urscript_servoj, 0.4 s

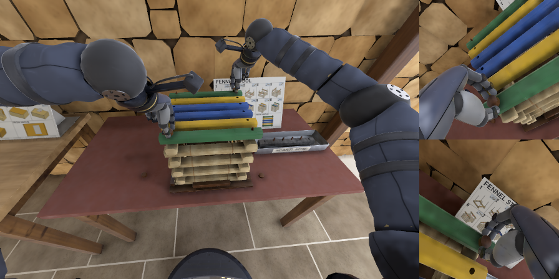R joints 99 23 -79 67 69 -78 40, 704 -120 304, 0 0 -100, 100 7 0, 19, tips 15 28 125, 24 61 125, 7 61 125, -10 40 63, -21 39 57. L joints 118 41 -89 128 82 -93 90, 437 112 305, 0 0 -100, -100 -7 0, 18, tips 15 -30 124, 24 -62 125, 6 -63 125, -10 -40 62, -21 -39 56. Torso joints 606. Base. Head -1 45. Camera 132 -1 569, 71 -1 -71, -2 -100 0
servoj([1.7352, 0.4088, -1.3833, 1.1720, 1.2007, -1.3618, 0.7005]) # right
rq_move(206) # right
set_thumb([0.015, 0.028, 0.125]) # right
set_index([0.024, 0.061, 0.125]) # right
set_middle([0.007, 0.061, 0.125]) # right
set_ring([-0.010, 0.040, 0.063]) # right
set_little([-0.021, 0.039, 0.057]) # right
servoj([2.0568, 0.7236, -1.5486, 2.2369, 1.4238, -1.6190, 1.5640]) # left
rq_move(207) # left
set_thumb([0.015, -0.030, 0.124]) # left
set_index([0.024, -0.062, 0.125]) # left
set_middle([0.006, -0.063, 0.125]) # left
set_ring([-0.010, -0.040, 0.062]) # left
set_little([-0.021, -0.039, 0.056]) # left
set_torso([0.606])
set_base([0.000, 0.000, 0.0000])
set_head([-0.0159, 0.7865])

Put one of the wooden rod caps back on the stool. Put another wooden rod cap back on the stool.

servoj([1.7392, 0.4104, -1.3812, 1.1761, 1.2014, -1.3659, 0.7015]) # right
rq_move(214) # right
set_thumb([0.015, 0.029, 0.124]) # right
set_index([0.023, 0.061, 0.125]) # right
set_middle([0.007, 0.060, 0.125]) # right
set_ring([-0.010, 0.040, 0.062]) # right
set_little([-0.021, 0.039, 0.056]) # right
servoj([2.0600, 0.7234, -1.5453, 2.2367, 1.4273, -1.6217, 1.5641]) # left
rq_move(216) # left
set_index([0.024, -0.060, 0.125]) # left
set_middle([0.006, -0.062, 0.125]) # left
set_ring([-0.010, -0.041, 0.062]) # left
set_little([-0.021, -0.040, 0.056]) # left
set_base([0.000, 0.000, 0.0001])
